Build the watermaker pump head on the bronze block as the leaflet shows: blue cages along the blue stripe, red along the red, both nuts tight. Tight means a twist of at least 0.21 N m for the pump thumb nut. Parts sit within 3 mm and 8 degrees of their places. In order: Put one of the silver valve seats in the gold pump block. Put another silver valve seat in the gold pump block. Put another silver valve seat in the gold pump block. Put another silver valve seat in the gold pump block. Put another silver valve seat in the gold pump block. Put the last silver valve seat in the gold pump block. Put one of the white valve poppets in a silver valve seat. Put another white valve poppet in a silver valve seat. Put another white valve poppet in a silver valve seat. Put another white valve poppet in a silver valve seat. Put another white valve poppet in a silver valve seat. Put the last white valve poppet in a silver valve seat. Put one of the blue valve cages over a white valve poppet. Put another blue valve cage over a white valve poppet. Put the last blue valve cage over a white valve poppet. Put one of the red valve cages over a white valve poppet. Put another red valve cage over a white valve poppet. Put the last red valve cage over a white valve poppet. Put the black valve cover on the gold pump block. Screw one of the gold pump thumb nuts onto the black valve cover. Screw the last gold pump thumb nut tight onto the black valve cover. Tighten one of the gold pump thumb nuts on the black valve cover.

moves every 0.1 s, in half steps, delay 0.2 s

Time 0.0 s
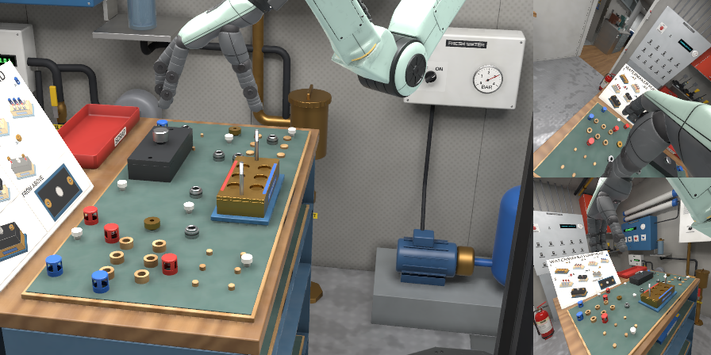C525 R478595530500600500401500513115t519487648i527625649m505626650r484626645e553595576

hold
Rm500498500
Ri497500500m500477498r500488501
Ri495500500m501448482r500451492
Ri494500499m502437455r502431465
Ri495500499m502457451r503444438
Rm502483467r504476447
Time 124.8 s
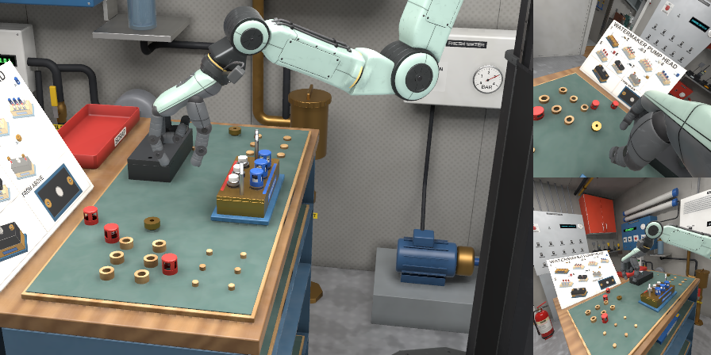C525 R454642579500600492400501508022t519527649i520585650m508552589r487548580e560607613

R417528484505514503500
R429528488505514503500
R440526489505512503500
R444526490505512503500
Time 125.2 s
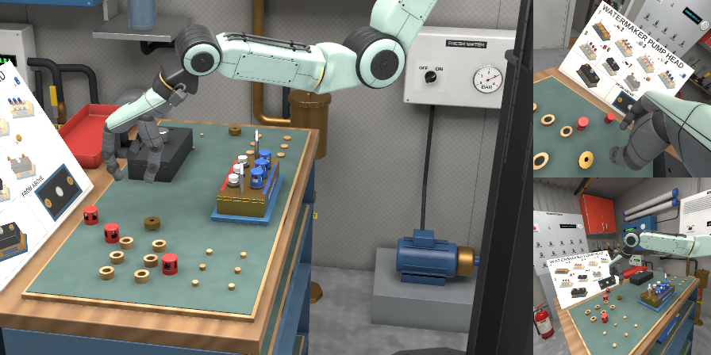C525 R434649576500600496402500520022t519527649i520585650m508552589r487548580e544598606

R446524491503512504500
R456524492504512502500
R464526494504512502500
R475520495504508502500
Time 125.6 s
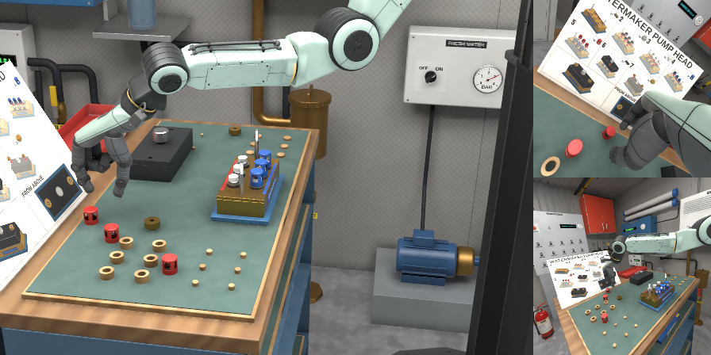C525 R422654574499600499404499529022t519527649i520585650m508552589r487548580e531587600

hold
hold
hold
hold
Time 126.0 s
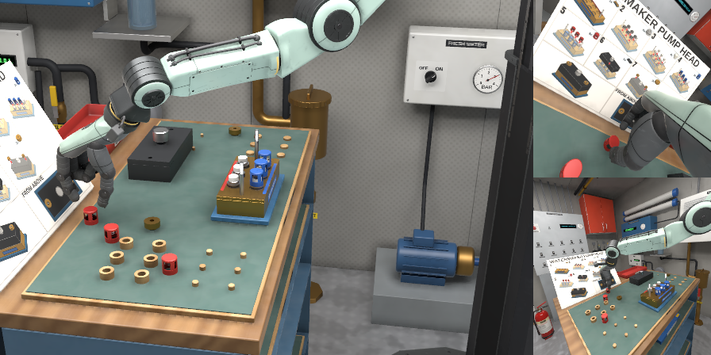C525 R418657573499600501406498533022t519527649i520585650m508552589r487548580e527581598

R500522500t500502500i500499500
R500540500497502501500t500506500i500495500
R500530500t500509500i501492500
R499510502500500500500i501490500
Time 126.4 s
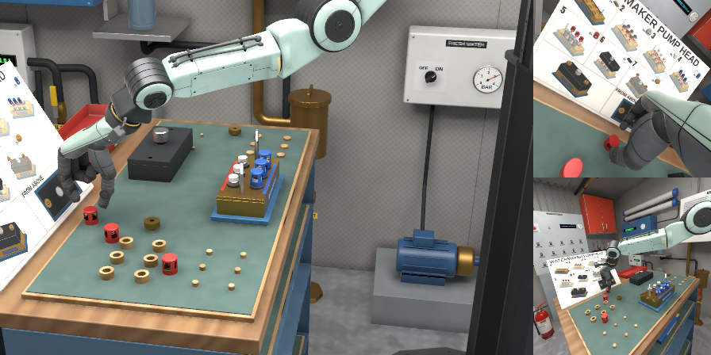C525 R418661573498600501406498533021t519529649i520585650m508552589r487548580e525580597

Ri500495500
Rt500500499i500499500
Rt501505499i501497499m500500499r500500499
R500498500t501509498i501493498m500500496r500500496
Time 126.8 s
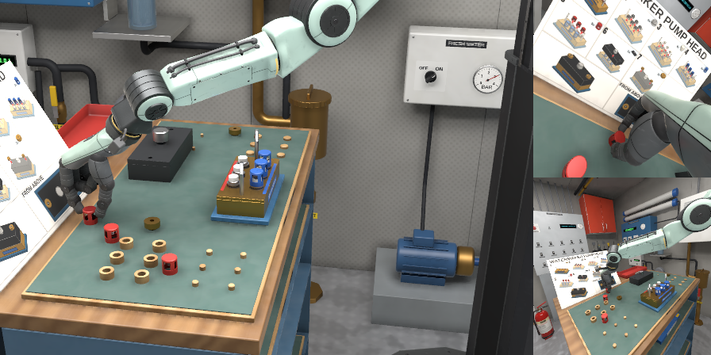C525 R418663574498600501406498534011t519535649i520577650m508552590r487548580e524579597

R507482504500504500500t501510497i501491497
R518466508500508500500m500500496r500500496
R532466516500510500500t501510498i501490498m500500496r500500497
R543472521500512500500i501491498m500500496r500500497
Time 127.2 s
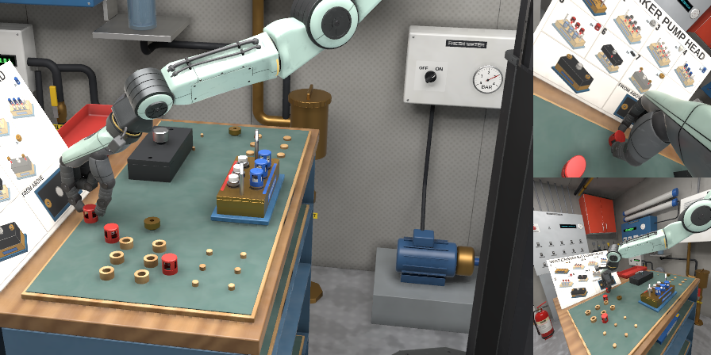C525 R419660574498600501407498536009t519536648i521576650m508552586r487549576e528583598

R548478524500512500500m500500496r500501497
R554478530501512498500
R565478536501514498500m500500496r500501497
R572478540501516498500
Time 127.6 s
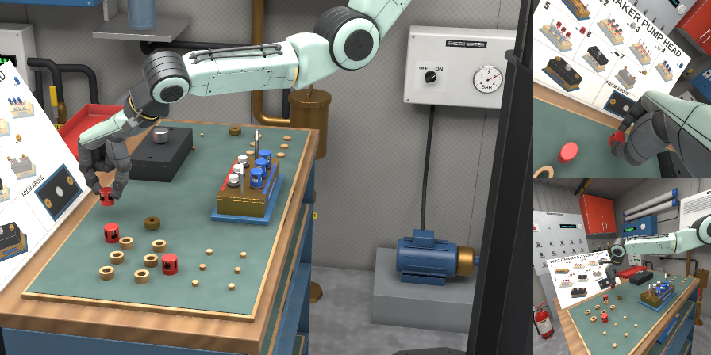C525 R428654579497600500410498544009t519536649i521576650m508553581r487549572e540594602

R580478542501516498500m500501497r500501497
R585478545501516498500
R587482546501516498500
R584484546501516498500m500501499r500501499
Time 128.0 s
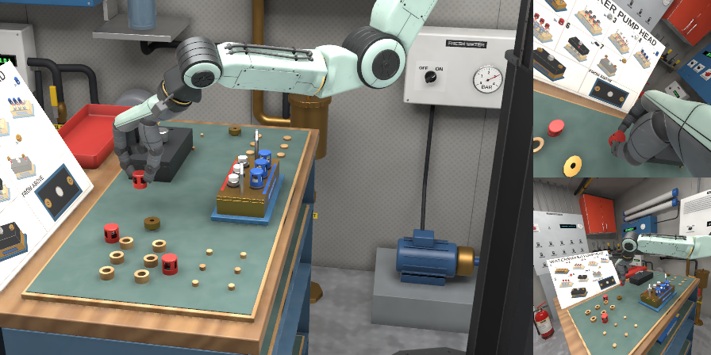C525 R445649587497600500416497554009t519536649i521576650m508553577r487550568e555604608

R584486546502518496500
R587486546502518496500
R587488546501518498500
R585492545501518498500
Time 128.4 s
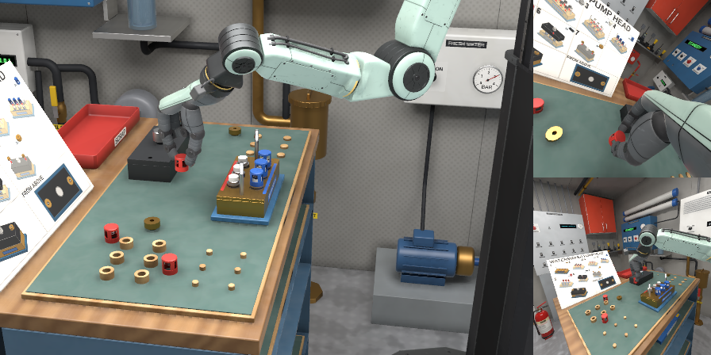C525 R464645597498600501423498564010t519536649i521576650m508554576r487551567e570611614

R583494544501518498500
R570498539501518498500
R549506527500516496500
R528510515502512496500
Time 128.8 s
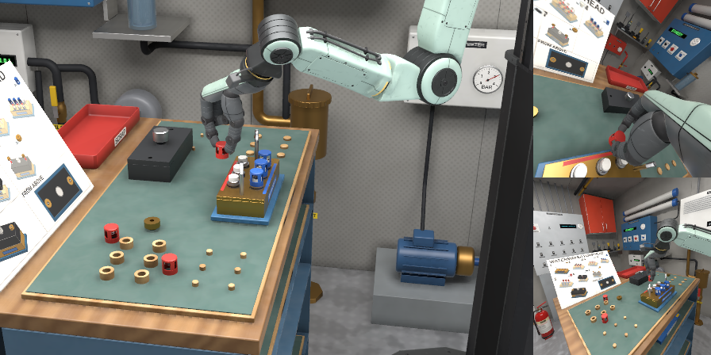C525 R483643607497600501433497574010t519536649i521576650m508554576r487552567e584614620

R511506506
hold
R500500500
hold
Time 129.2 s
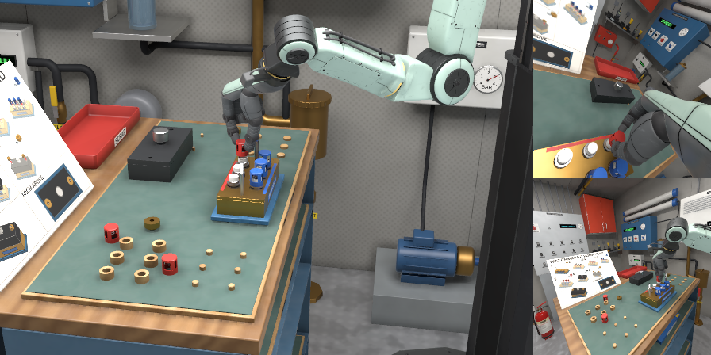C525 R488644609498600502438498579010t519536649i521576650m508554576r487552567e586614621

hold
R500504500
R501510498
R503518499
R502520501
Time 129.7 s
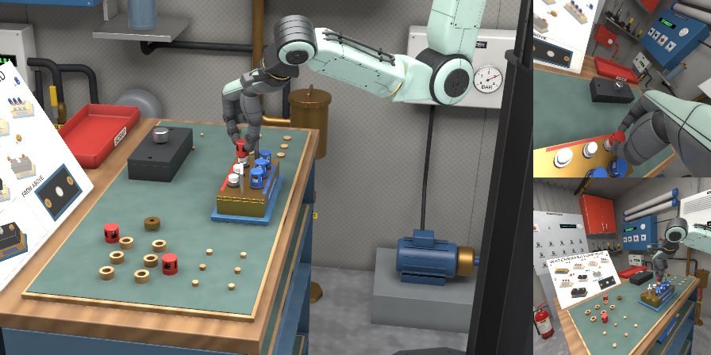C525 R488645610499600502438498578010t519536649i521576650m508554576r487552567e586614621

R500516500
R500510500
R500506500
hold
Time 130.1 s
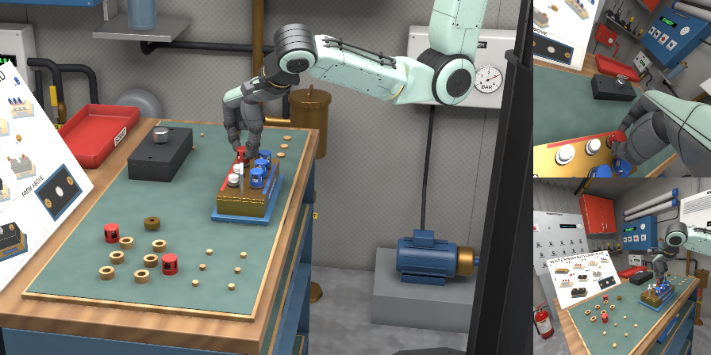C525 R488649609499600502438498578010t519536649i521576650m508554576r487552567e587614621

hold
R500500500498498499500t501508498i501492498
R500500500500496500500t500503499i500497499
Rt500499500i500501500
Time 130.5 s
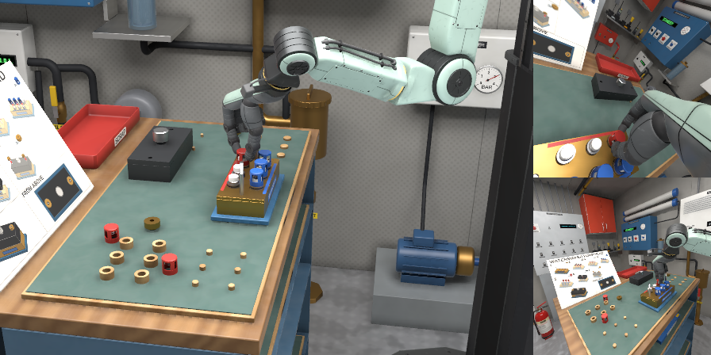C525 R488649609499600502438498578010t519536649i521576650m508554576r487552567e587615621

R500500500500498500500
Rt500499500i500501500
hold
R500498500t500497500i499502500
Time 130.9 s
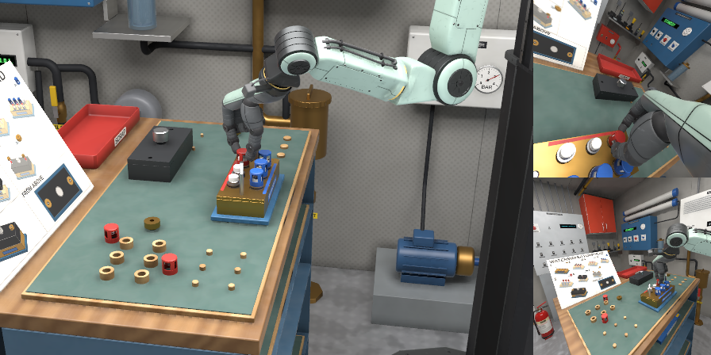C525 R488649609499600502436498577012t519535649i521578650m508554576r487552567e588615622

R500494500t500494500i499506500m500500502r500499503
R500482500500502500500t500494500i499506500m500498508r500498507
R498470499m500500507r500497508
R490474490500490500500m500499504r500498507
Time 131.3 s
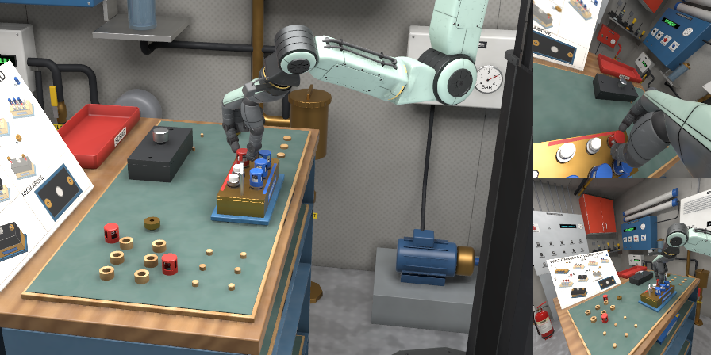C525 R488648609499600502436498577019t519530649i520582650m508554577r487551569e587615621

R477486480500474500500m500500503r500499505
R466494470500466500500
R458498461500464500500m500500503r500500502
R450502454500464500500m499500503
